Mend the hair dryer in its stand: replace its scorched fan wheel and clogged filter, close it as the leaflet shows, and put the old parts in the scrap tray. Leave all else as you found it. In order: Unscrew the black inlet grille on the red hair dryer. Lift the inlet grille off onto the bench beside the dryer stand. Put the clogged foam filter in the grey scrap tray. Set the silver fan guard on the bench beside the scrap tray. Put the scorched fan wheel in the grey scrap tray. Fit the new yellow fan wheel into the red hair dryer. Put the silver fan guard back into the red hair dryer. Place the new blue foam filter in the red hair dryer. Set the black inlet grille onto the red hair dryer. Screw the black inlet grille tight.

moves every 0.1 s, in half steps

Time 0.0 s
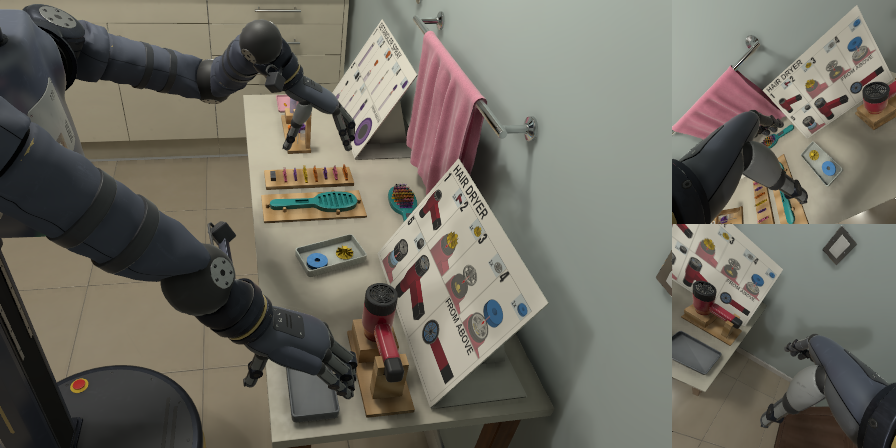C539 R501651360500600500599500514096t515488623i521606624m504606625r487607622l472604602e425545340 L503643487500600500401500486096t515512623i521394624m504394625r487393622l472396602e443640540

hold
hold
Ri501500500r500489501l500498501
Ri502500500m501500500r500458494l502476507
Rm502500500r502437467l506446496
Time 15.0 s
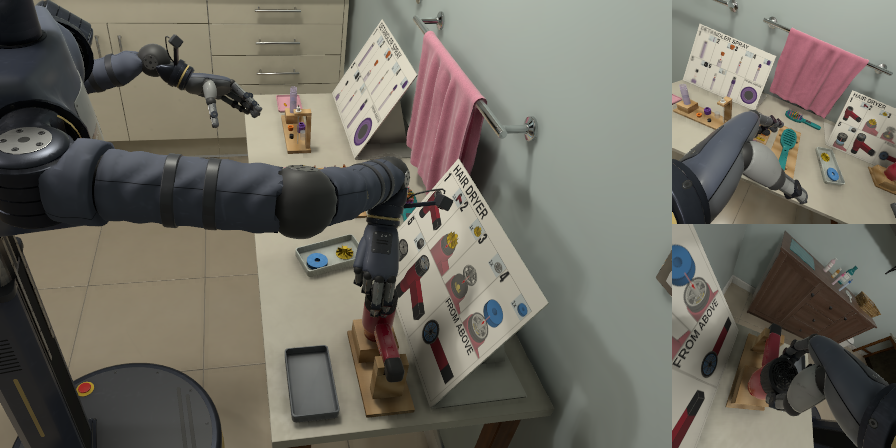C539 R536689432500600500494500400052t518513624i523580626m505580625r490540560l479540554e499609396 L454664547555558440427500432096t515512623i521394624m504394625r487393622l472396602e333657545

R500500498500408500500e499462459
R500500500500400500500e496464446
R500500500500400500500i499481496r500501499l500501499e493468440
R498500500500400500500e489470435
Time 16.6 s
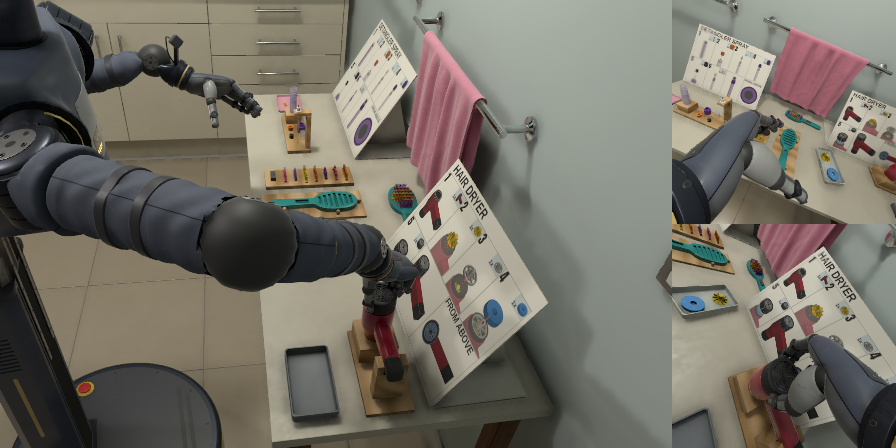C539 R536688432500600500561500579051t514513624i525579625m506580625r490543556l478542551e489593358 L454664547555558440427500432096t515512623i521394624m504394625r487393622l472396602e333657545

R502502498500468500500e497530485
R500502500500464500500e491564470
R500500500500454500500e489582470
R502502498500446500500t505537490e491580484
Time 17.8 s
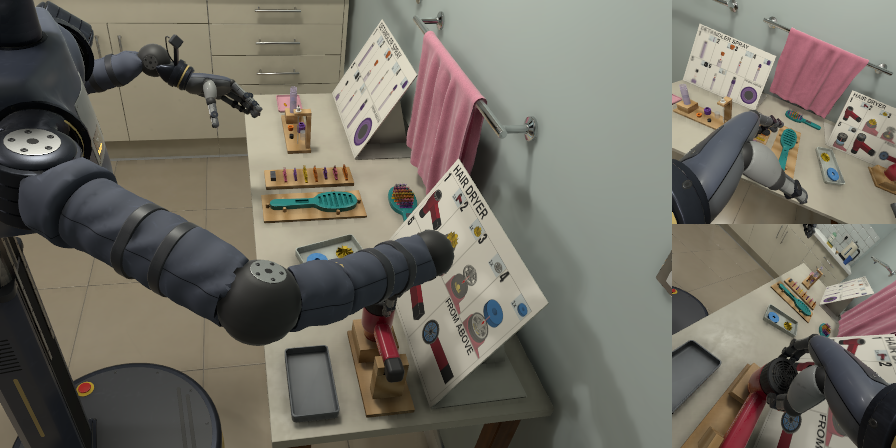C539 R536688432500600500471500596051t517513624i525580625m506580625r490543556l478542551e490618360 L454664547555558440427500432096t515512623i521394624m504394625r487393622l472396602e333657545

R500502500500498500500t501523496i498488499m500489498
R500502500500496500500t500504500i500498500m500498500
R500500498500496500500t500499500i500501500m500501500
R500502498500496500500t500498500i500502500m500502500
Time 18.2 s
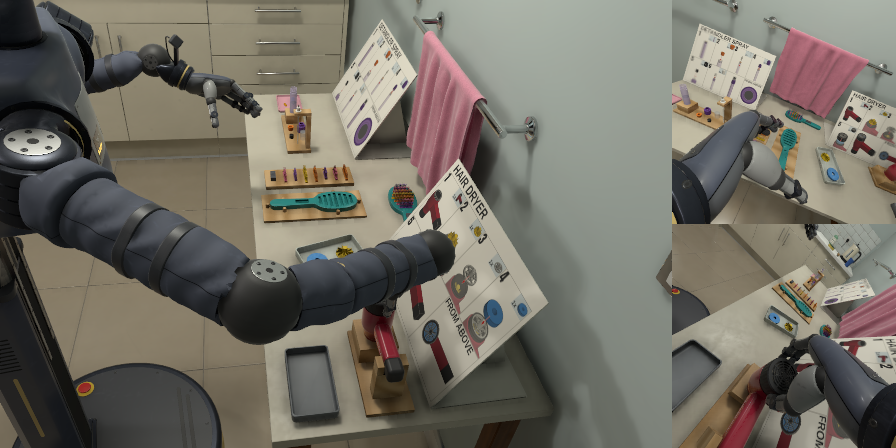C539 R536688432500600500469500595055t517511625i525581625m505581625r490543556l478542551e490618360 L454664547555558440427500432096t515512623i521394624m504394625r487393622l472396602e333657545

R500502500500512500500t500497500i500503500m500503500
R500502500498552500500t500493500i500506500m500506500r500499501l500499501
R500500498498580500500t499491500i500509500m501509500r500499502e473472446
R498496500502578498500t499494500i499505500m501506500r500500505l501498505e481460458
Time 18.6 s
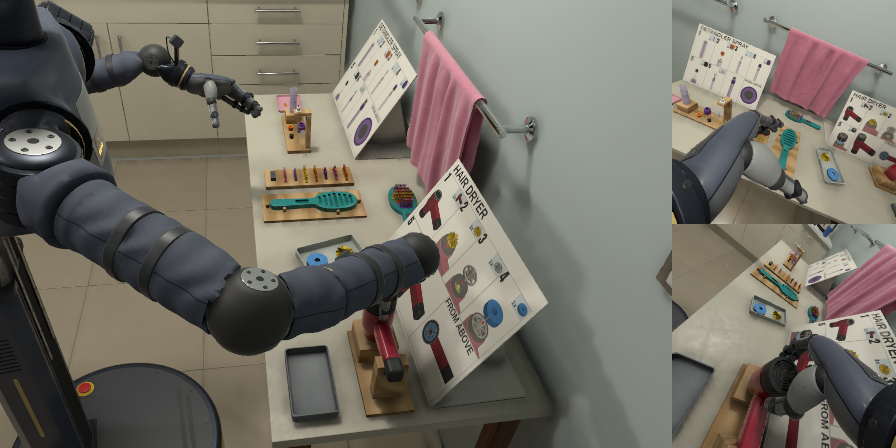C539 R536689432500600499502501600068t517504625i525588626m506588625r490542557l478541551e487616354 L454664547555558440427500432096t515512623i521394624m504394625r487393622l472396602e333657545

R498496502502566498500t499499500m501502500r500499504l501499504e489454474
R500498500500560500500t499501500r500499507
R502498502500556500500l501499503
R498500500500552500500r500499504e499480496
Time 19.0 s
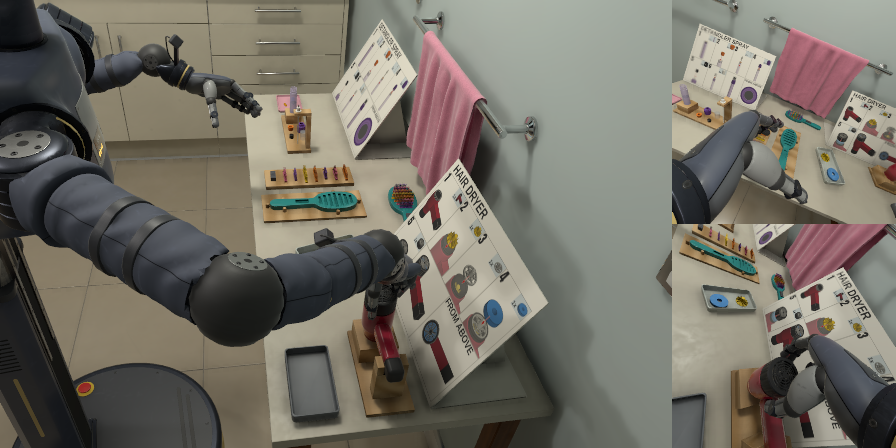C539 R536689432500600499547501588072t515503625i524590625m506590625r490541564l479539556e486606351 L454664547555558440427500432096t515512623i521394624m504394625r487393622l472396602e333658545

R498500500502550500500r500500502l500499502e495502493 Le501498496
R500500500500552500500r500500501l500500502e497514495 Le499500496
R500500500500560500500
R502500500500568500500
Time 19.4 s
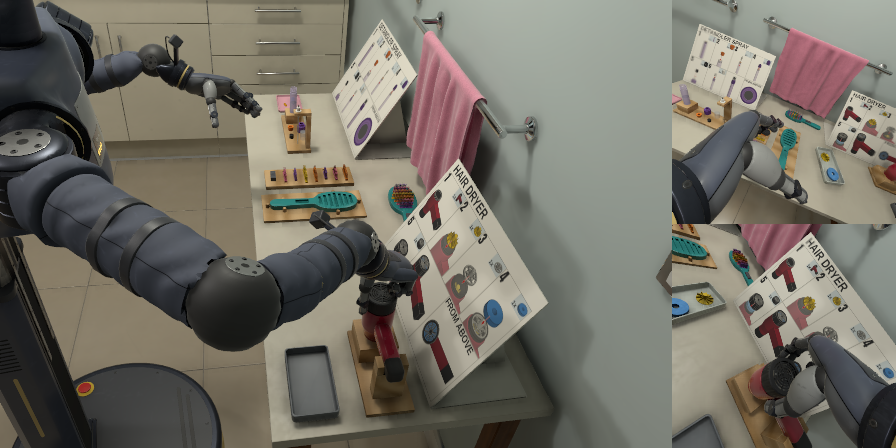C539 R535689432499600500578501563072t515503625i524590625m506590625r490540566l479539559e485608350 L454664547555558440427500432096t515512623i521394624m504394625r487393622l472396602e333657545

R502500500500574500500
R502500502500586498500e522520536
R502500502500596498500e532518559
R502500500498600500500e534520569
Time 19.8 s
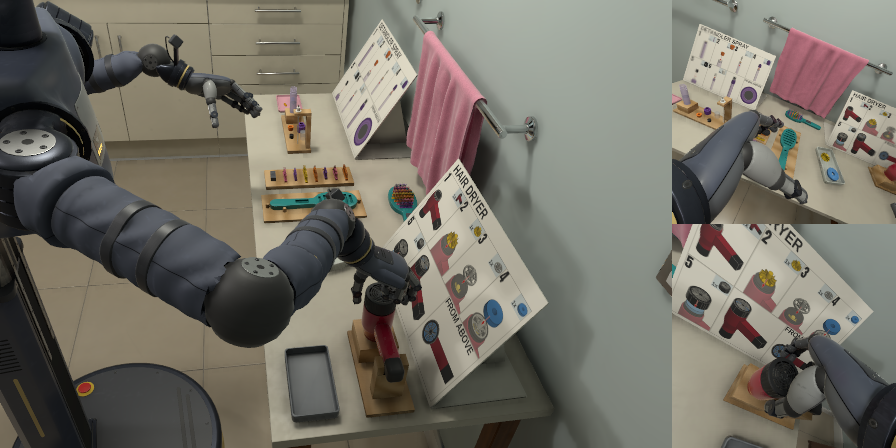C539 R536688432500600501600500504072t515503625i524590625m507590625r490540566l479539559e489613357 L454664547555558440427500432096t515512623i521394624m504394625r487393622l472396602e333657545

R500500500498600502500e534522579
R500500502498600502500e530522583
R500500502498600502500e525524584
R498502500500600502500e518526581
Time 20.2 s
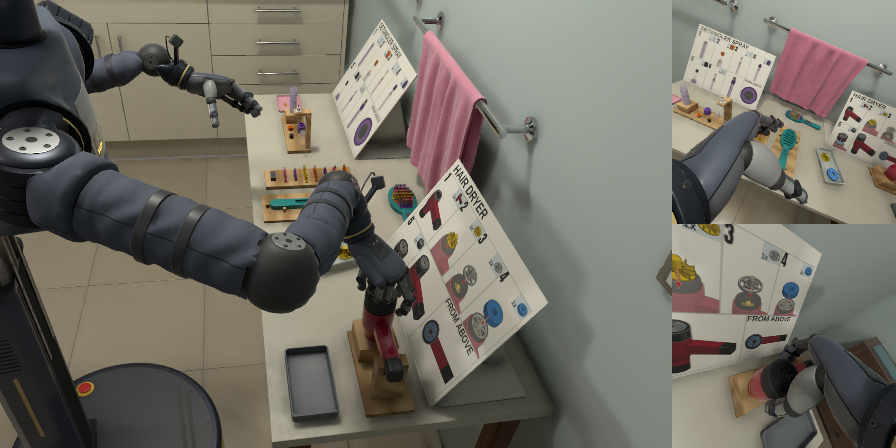C539 R536688432500600501575500434072t515503625i524590625m507590625r490540566l479539559e495618374 L454664547555558440427500432096t515512623i521394624m504394625r487393622l472396602e333657545

R498502500500600502500e513528575
R498500502498600502500e509524573
R498502502498600502500e509502571 Le500500502
R500500500500600502500e510472567
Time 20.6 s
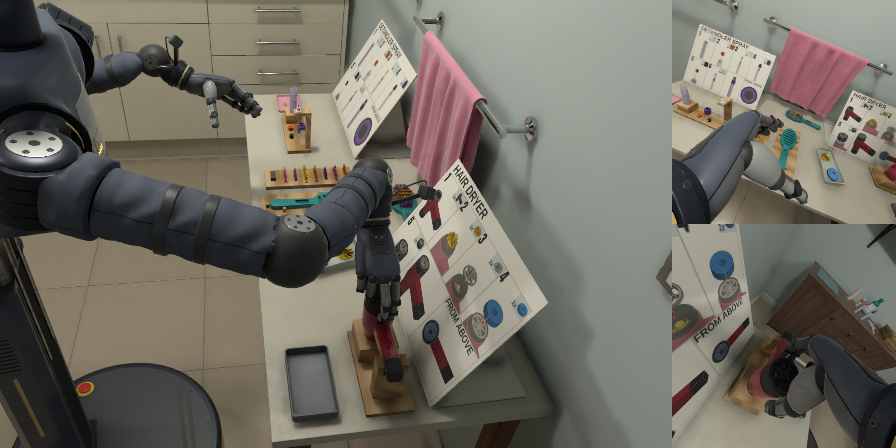C539 R536689432500600500509500400072t515503625i524590625m507590625r490540566l479539559e497622389 L454664547555558440427500432096t515512623i521394624m504394625r487393622l472396602e333657545

R502498500500588500500e508464556
R500498500500548500500e504480531
R500498500500514500500
hold
